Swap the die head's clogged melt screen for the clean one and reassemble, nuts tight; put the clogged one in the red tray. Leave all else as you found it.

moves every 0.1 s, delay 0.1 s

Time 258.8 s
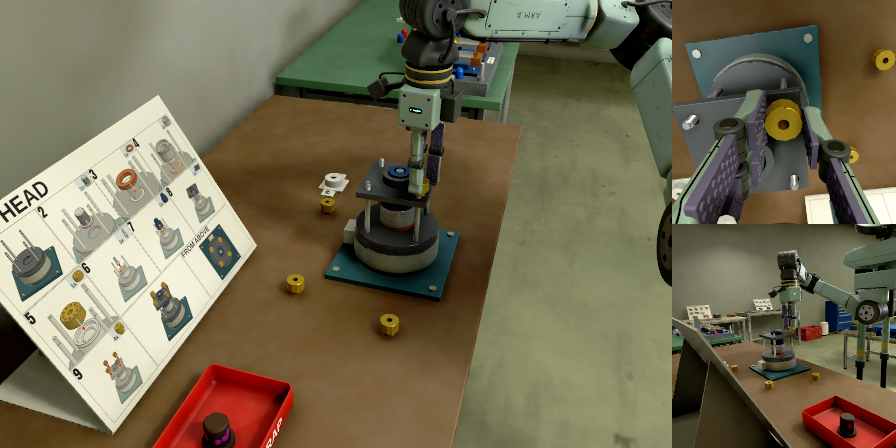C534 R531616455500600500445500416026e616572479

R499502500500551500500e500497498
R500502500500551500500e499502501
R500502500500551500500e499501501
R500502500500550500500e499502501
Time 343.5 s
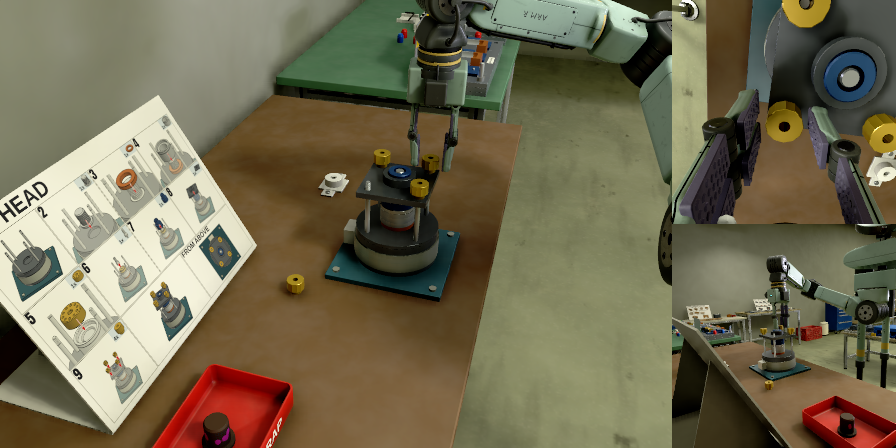C534 R537617473500600500400500510036e624580482

R501500500500445500500e502497499
R500499500500445501500e501498499
R500500500500446501500e501498499
R500500500500445500500e499502501
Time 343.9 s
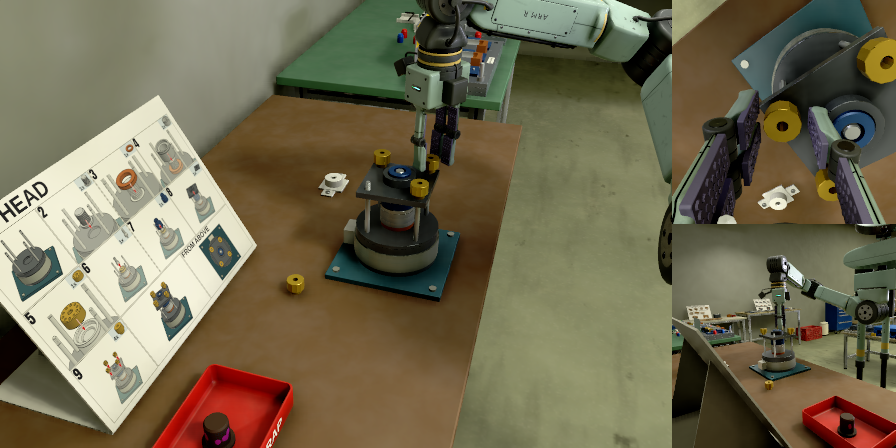C534 R537617473500600500425500434036e624579482

R500500500501444500500e499500500
R500500500500445500500e499503501
R500500500500445500500e500500500
R500500500500445500500e502495498
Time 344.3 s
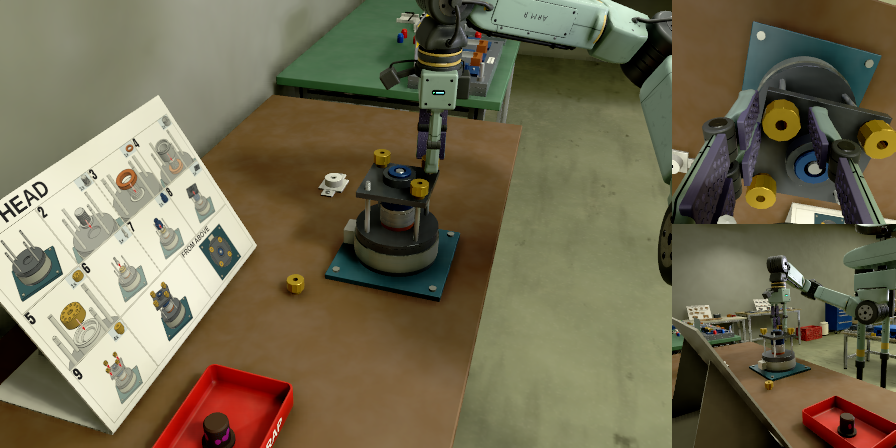C534 R537617473500600500500500400036e624580482

R500500500500446500500e501498499
R500500500500446500500e500500500
R500500500500446500500e500502501
R500500500500445500500e500500500
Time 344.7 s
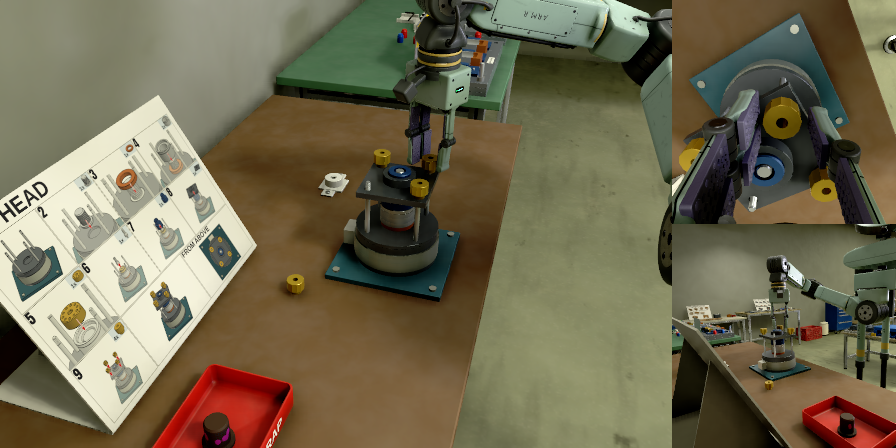C534 R537617473500600500573500432036e624579482

R500500500500445500500e500502501
R500500500500445500500e500500500
R500501500500445500500e500501500
R500500500500446500500e501497499
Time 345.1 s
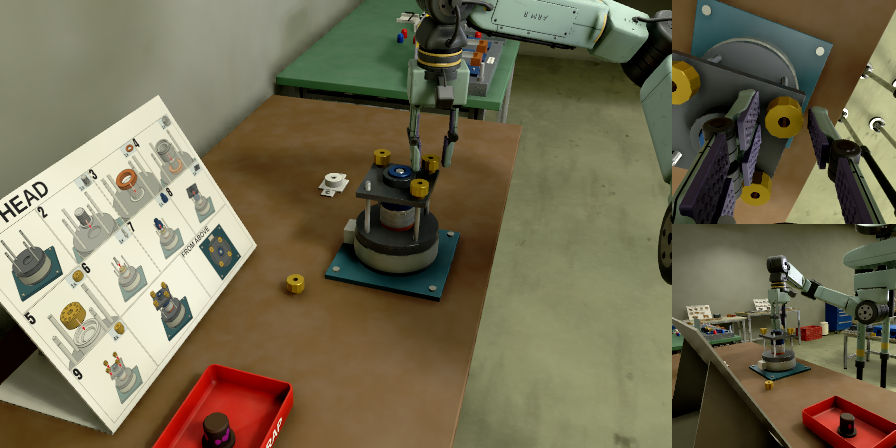C534 R537617473500600500600500507036e624580482

R499500500500445500500e499501501
R500500500500446500500e500500500
R500500500500446500500e499503501
R500499500500445500500
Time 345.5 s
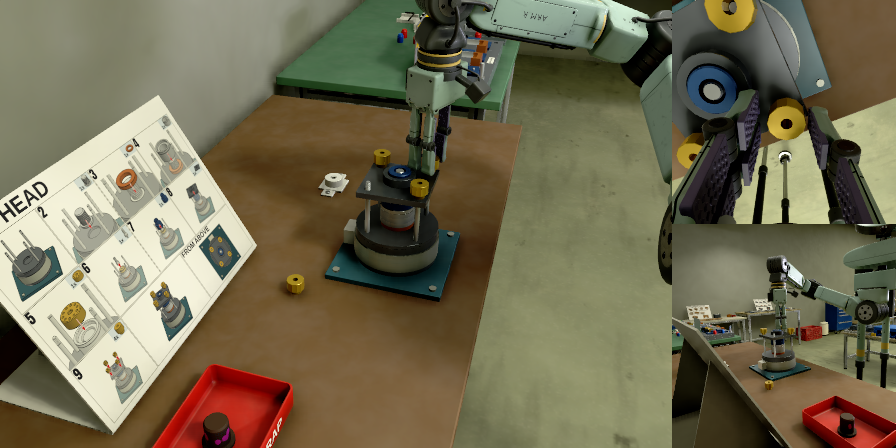C534 R537617473500600500562500578036e624580482

R500500500500448500482e496511504
R500501501500470500500
R500500500500496500500
R500500499500523500500e504488496
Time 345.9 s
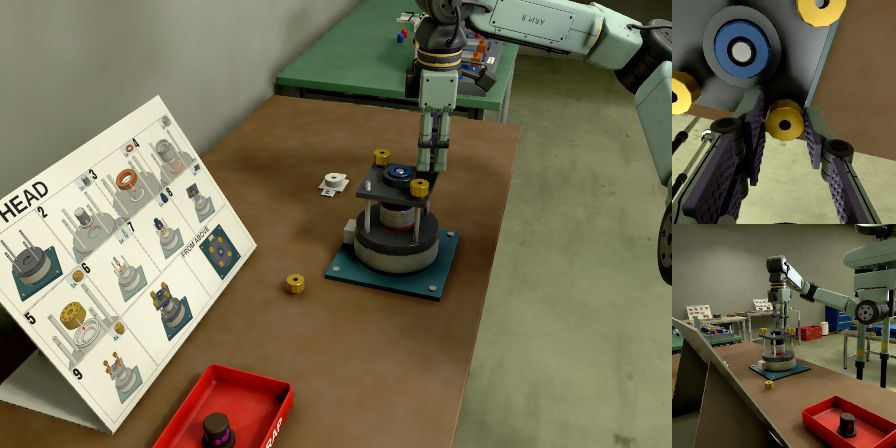C534 R537617474500600500509500600027e623583483

R500499498500544500500
R500499498500553500500
R500499498500555500500e506476489
R500499498500556500500e504485493
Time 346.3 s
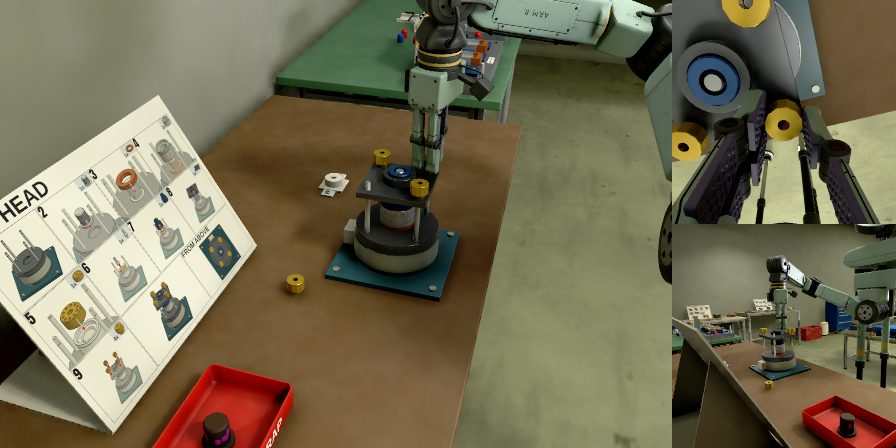C534 R538617473500600500566500575026e625577481

R500499498500556500490e501493497
R500499498499556500500e499500500
R499499498499555500500e499500500
R499499498500556500500e499502501
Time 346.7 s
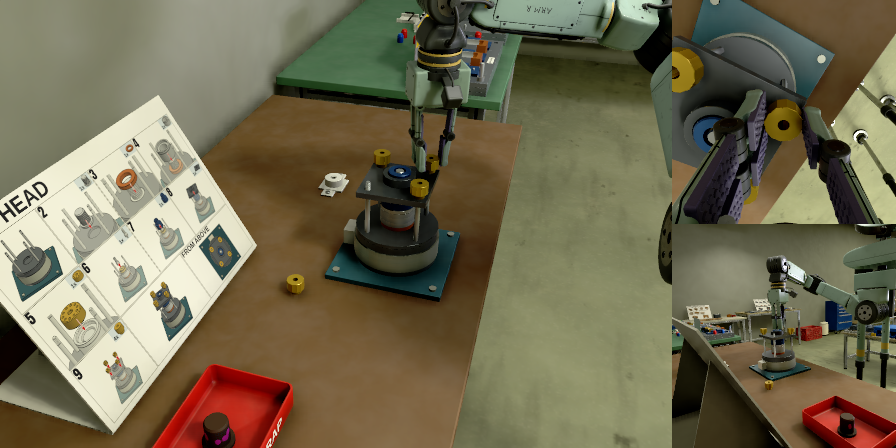C534 R538617473500600500600500503026e626573479

R500499498500556500500e501498499
R500499498499555500500e501498499
R500499498500555500500e500502501
R500499498500555500500e500500500
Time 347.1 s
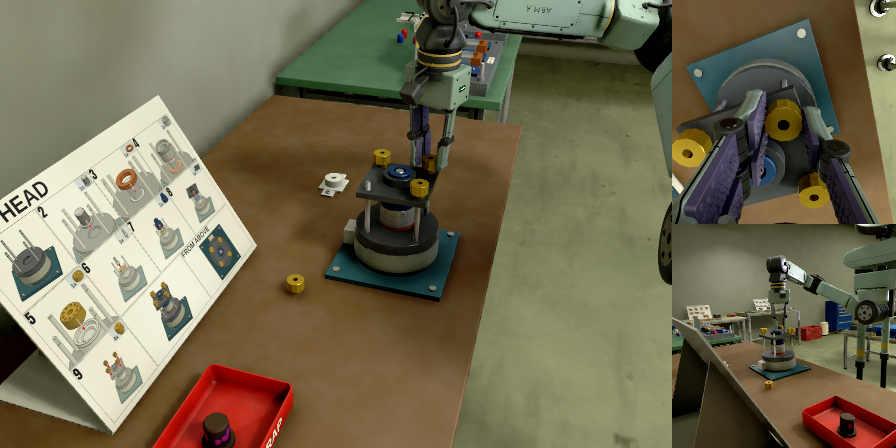C534 R538617473500600500570500428026e626573479

R500499498499555501500e500503501
R500499498500555501500e501498499
R500499498500555500500e500499500
R500499499500556500500e499499500
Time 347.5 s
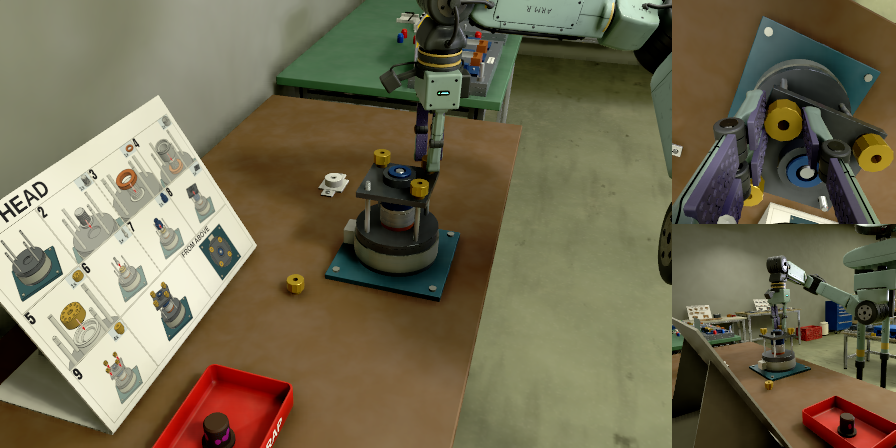C534 R537617473500600500496500400026e626573479

R500499499500556500500e499500500
R500499499500555500500e499502501
R500499499500555500500e499499500
R500499498500555500500e500498499
